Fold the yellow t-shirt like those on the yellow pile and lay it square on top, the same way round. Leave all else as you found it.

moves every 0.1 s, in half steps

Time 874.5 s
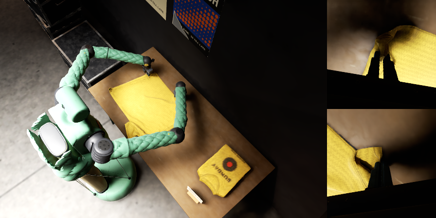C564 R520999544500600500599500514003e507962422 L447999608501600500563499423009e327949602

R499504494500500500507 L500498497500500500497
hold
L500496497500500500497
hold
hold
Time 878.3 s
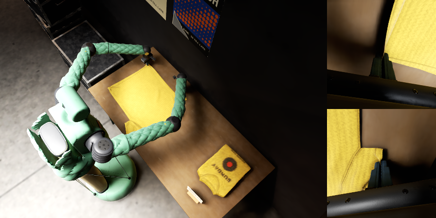C564 R523999563501600500550500587003e501957441 L445999637500600499427500432003e330944603

R499500502 L500500503502510501500
R498498499
hold
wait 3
L498496499500502500500
hold
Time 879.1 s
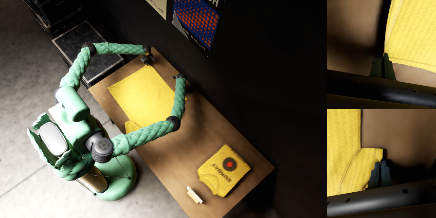C564 R523999564501600500549500587003e500957442 L445999638500600500425499434003e331944602

hold
hold
hold
R500496497500500500528
hold
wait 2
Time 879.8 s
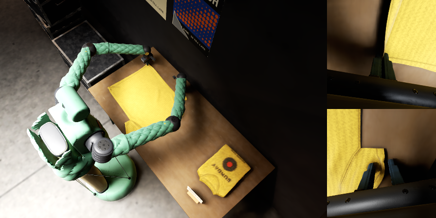C564 R523999564501600500549500587031e500957442 L445999638500600499424499435003e331944602

hold
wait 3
R500482497500500500515
R500466497e492486519
R503448490
R508438481502502501500
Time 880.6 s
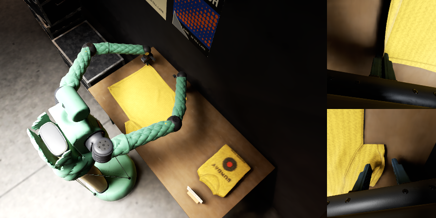C564 R524999563501600500549499587046e502953440 L445999638500600499424499435003e331944602

R512448469502514501500
R520464459499526502500
R523476452499534502500
R527478447500536500500 L498496499
R529476441500538500500e516496467
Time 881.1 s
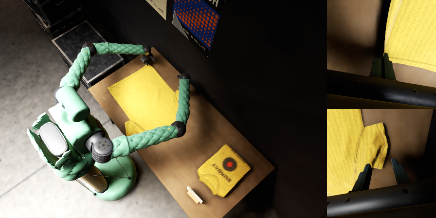C564 R530999551501600500570499571046e509950428 L445999638500600499424499435003e331944602

R526474444500536500500e514494470
R523478455500530500500e508498481
R517484465500522500500e502502491
R508490481
hold
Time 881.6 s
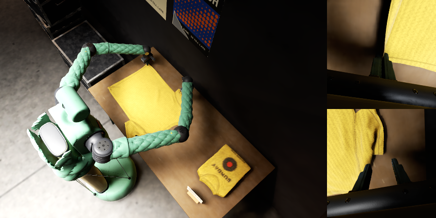C564 R534999543501600500583499556046e514948418 L445999638500600499424499435003e331944602

hold
R500496497
hold
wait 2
R501496496500502500500
hold
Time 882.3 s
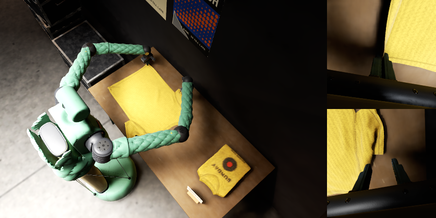C564 R534999543501600500583500556046e514948418 L445999638500600499424499435003e331944602

hold
hold
R498504499502502501497
R497514500502506501500
R499524502500510500507
R500530503500514500500
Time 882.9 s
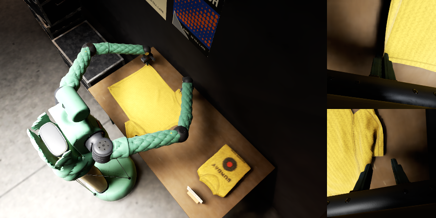C564 R534999543500600500585500552043e513950419 L445999638500600499424499435003e331944602

R499532504500516500500
R498534503500516500500
R498532503500516500500
R499532504500516500500
R500532503500516500500
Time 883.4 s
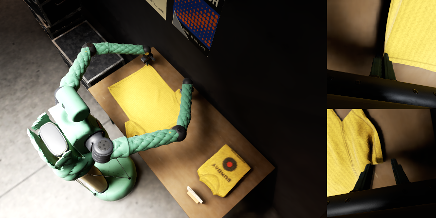C564 R534999545500600499592500539043e510955423 L445999638500600499424499435003e331944602

R500532503500512500500
R501532498500508500500e480518535
R498530499
R500522497
R500514497
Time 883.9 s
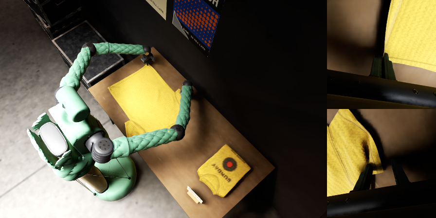C564 R534999546499600499594501533043e507959425 L445999638500600499424499435003e331944602

R500508497
hold
hold
hold
hold
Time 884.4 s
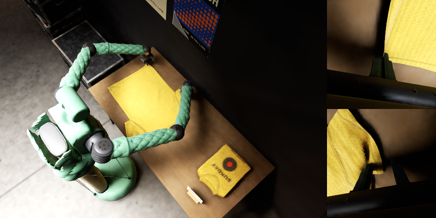C564 R534999546499600499594501533043e507959426 L445999638500600499424499435003e331944602

R498504496501500498497
hold
R500504497501500498497
hold
R501504496501500498497
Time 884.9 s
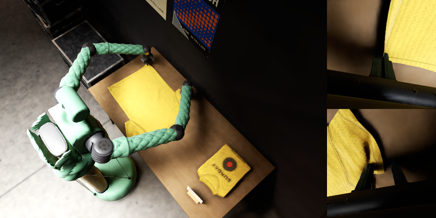C564 R534999546499600499594501533038e507959426 L445999638500600499424499435003e331944602

hold
R501504496501502498497
hold
R501504496501500498497
hold
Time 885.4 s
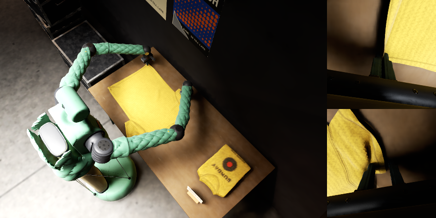C564 R534999546499600499594501533031e507959426 L445999638500600499424499435003e331944602

R501504496501500498497
hold
R501504496501500498497
hold
R502504497501500498497
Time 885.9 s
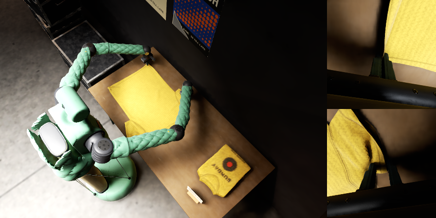C564 R534999546499600500594501533026e507959425 L445999638500600499424499435003e331944602

hold
R501504496500500497497
hold
R501504496501500498497
hold
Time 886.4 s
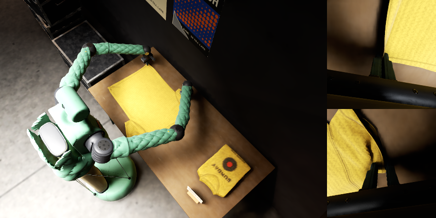C564 R534999546499600500594501533019e507959426 L445999638500600499424499435003e331944602

R501504496501500498497
hold
R501504496500500500497
hold
R501504496501502498497
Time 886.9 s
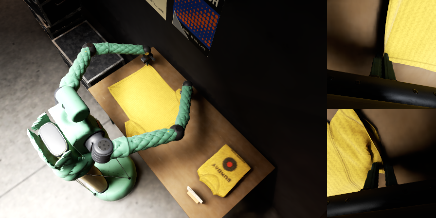C564 R534999546499600499594501533012e507959426 L445999638500600499424499435003e331944602

hold
R501504496501500498497
hold
R501502496500500500497
hold
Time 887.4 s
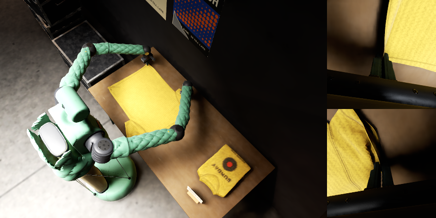C564 R534999546499600500594501533005e507959425 L445999638500600499424499435003e331944602

hold
hold
R501504496501500498497
hold
hold
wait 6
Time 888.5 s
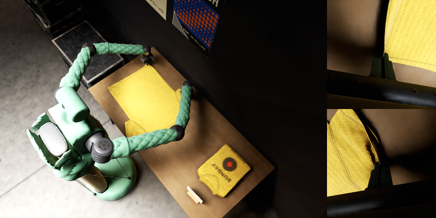C564 R534999546499600500594501533003e507959425 L445999638500600499424499435003e331944602

R504492501498494499500 L500490497
R511480506498488499500 L500484497
R516462512500480500500 L498478496500502500500
R517448514502476501500 L497474495500504500500
R514438514501472498500 L495470493500504500500
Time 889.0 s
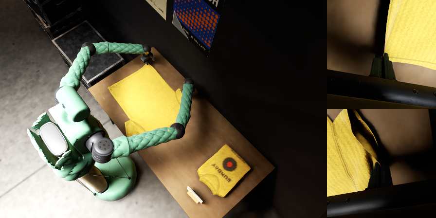C564 R538999549499600499589501545003e507956428 L445999638500600499424499436003e329943603

R507436511501472498500e495470535 L493468492500504500500
R498436503500480500500 L491472493500504500500
R492432494500486500500 L489474491
R484440485500490500500 L487478490500502500500
R481440482500492500500 L489478488
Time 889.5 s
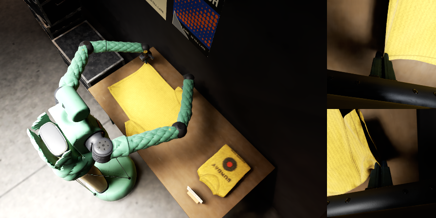C564 R537999549500600500580500560003e511947425 L442999636500600499422499438003e325940604

R475446480499494502500 L487478487500502500500
R472446478499494502500 L483480489
R467450474502498501500e509486489 L482482488500502500500
R464454471502504501500e510482487 L483482486
R461458469500506500500e507490485 L481482485
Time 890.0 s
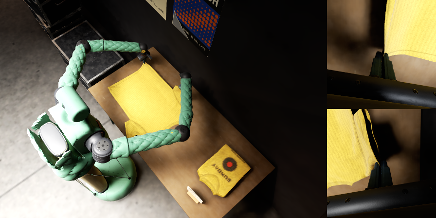C564 R529999544500600500579500562003e516942417 L438999634500600499421500439003e320938605

R459462465499506502500e506496487 L480484484500502500500
R459464465499506502500 L481486482
R461464466500506500500 L484486485e507498501
R466470473500506500500 L487488487
R476478479 L487492490
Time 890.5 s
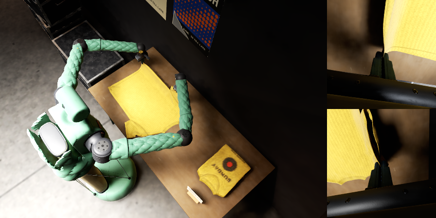C564 R519999535501600500582500557003e519939408 L434999630500600499421500439003e314935605

R489490488499502502500 L493496492500502500500
R497496495
hold
hold
hold
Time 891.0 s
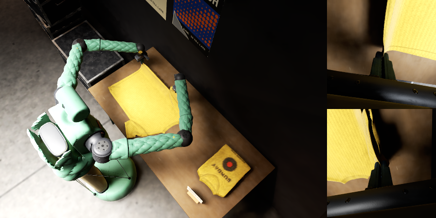C564 R517999534500600499583501556003e519939407 L433999630500600499420500440003e314935605

hold
L498494496
hold
hold
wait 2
R489496491503502500500 L497496495
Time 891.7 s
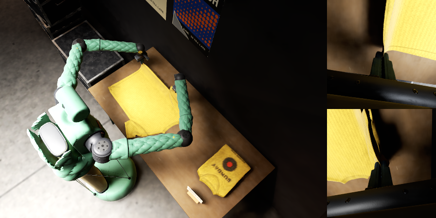C564 R517999534500600499583500556003e519939407 L433999630500600499420500440003e313935605

R474496484503506500500 L492496491501500498500
R460496476502508497500 L486496486502500497500
R450496470504510495500 L480496484504502495500
R444498468504512495500 L478498483504502495500
R444500468504512498500e500510490 L481498482504502495500
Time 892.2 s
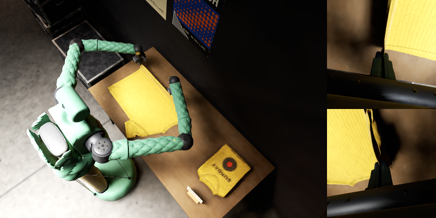C564 R507999529503600503587496550003e520940401 L429999627503600502420503441003e308935605

R448504469504512498500 L480500484504502495500
R449506467504512495500 L480500484504502495500
R448510466504512495500 L481502482505500494500
R453512465505512497500 L482502484505500494500
R455518467507512495500 L482504484505500494500e496502499
